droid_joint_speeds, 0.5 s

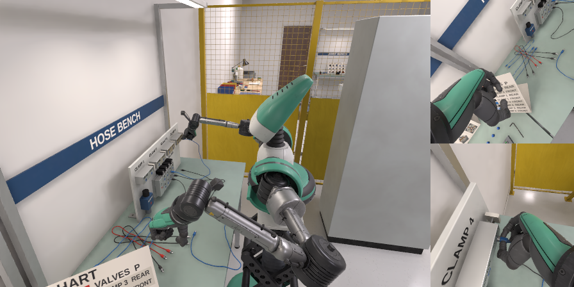R joints 75 65 -64 72 52 -73 118, 615 -542 232, 59 20 -78, -7 -95 -29, 0, tips 14 36 106, 18 57 109, 6 45 65, -10 43 57, -22 42 51. L joints 103 115 -68 111 114 -88 -23, 291 482 380, 0 0 -100, -91 42 0, 10, tips 17 -29 107, 18 -65 108, 6 -44 74, -10 -40 66, -21 -39 60. Torso joints 334. Base. Camera 77 950 886, 18 -90 -40, -98 -20 -1

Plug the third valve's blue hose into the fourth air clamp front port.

[0.00, 0.00, 0.00, -0.01, 0.00, 0.00, -0.01, 0.87, -0.001, -0.034, 0.011, -0.005, 0.037, 0.010, 0.000, -0.001, 0.009, 0.000, -0.002, 0.011, -0.001, -0.005, 0.016, 0.00, 0.00, 0.00, 0.00, 0.00, 0.00, 0.01, 0.90, 0.000, 0.000, 0.000, 0.000, 0.000, 0.000, 0.000, 0.000, 0.000, 0.000, 0.000, 0.000, 0.000, 0.000, 0.000, 0.000, 0.000, 0.000, 0.000]
